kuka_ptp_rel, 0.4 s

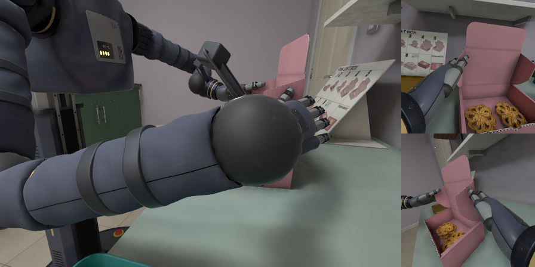R joints 22 23 -4 89 97 -75 -14, 530 -130 912, -24 82 -52, 80 47 37, 29, tips 55 104 74, 27 143 97, 4 153 102, -18 145 98, -40 124 85. L joints 64 54 -97 131 162 58 -42, 502 74 916, 45 -65 -62, -89 -26 -37, 30, tips 57 -104 74, 26 -144 97, 5 -153 102, -18 -144 98, -40 -120 88. Torso joints 647. Base. Camera 496 -507 1011, -22 94 -27, 97 24 1

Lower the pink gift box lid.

R: PTP_REL {A1 -2.53, A2 0.17, A3 1.05, A4 2.93, A5 -0.46, A6 1.83, A7 1.67}
R: GRIP(29.8)
L: PTP_REL {A1 -1.56, A2 -4.27, A3 0.16, A4 -1.15, A5 -3.11, A6 8.17, A7 -1.30}
L: GRIP(29.2)
L: SET_thumb({thumb_x -1.2, thumb_y -0.1, thumb_z -0.1})
